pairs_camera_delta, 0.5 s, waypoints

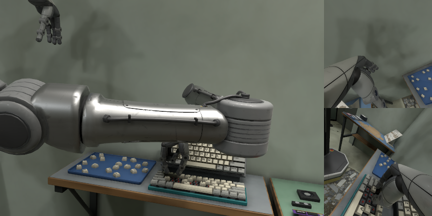R 35 197 939, -6 98 17, -95 -11 28, 10, tips 15 32 134, 16 70 136, 7 47 80, -11 43 71. L -371 -227 979, -7 98 17, -5 16 -99, 104, tips 9 10 133, 25 -112 135, 6 -113 135, -11 -113 131. Base. Camera 407, 6 -98 -17

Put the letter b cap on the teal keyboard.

R: position x=-43 y=-25 z=+50 rotation rx=-2.3 ry=+34.1 rz=+6.2 grip=-1 thumb thumb_x=+0 thumb_y=+0 thumb_z=+0 index index_x=+0 index_y=-1 index_z=-1 middle middle_x=-1 middle_y=+0 middle_z=+0 ring ring_x=+0 ring_y=+0 ring_z=-1 | L: position x=-1 y=-1 z=-1 | base forward=+0 left=+0 turn_left=+0.0
